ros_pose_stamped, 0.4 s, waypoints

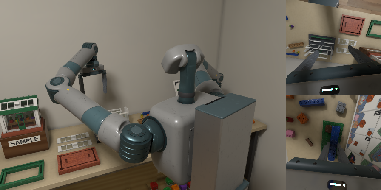R 390 -736 858, 0 0 -100, 96 -29 0, 31. L 668 82 1123, 0 0 -100, 0 100 0, 128. Base. Camera -455 619 1561, 73 -59 -35, -63 -77 -2
right_pose: {position: {x: 0.3903, y: -0.7362, z: 0.8582}, orientation: {x: -0.802, y: -0.597, z: 0.000, w: 0.000}}
right_gripper: {position: 0.0308}
left_pose: {position: {x: 0.6679, y: 0.0817, z: 1.1233}, orientation: {x: 0.000, y: -1.000, z: -0.001, w: 0.001}}
left_gripper: {position: 0.1280}
base: {forward: 0.0000, left: 0.0000, turn_left: 0.000}

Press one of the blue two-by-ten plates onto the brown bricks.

right_pose: {position: {x: 0.3903, y: -0.7384, z: 0.8509}, orientation: {x: -0.802, y: -0.597, z: 0.000, w: 0.000}}
right_gripper: {position: 0.0211}
left_pose: {position: {x: 0.6681, y: 0.0821, z: 1.1229}, orientation: {x: 0.000, y: -1.000, z: -0.001, w: 0.001}}
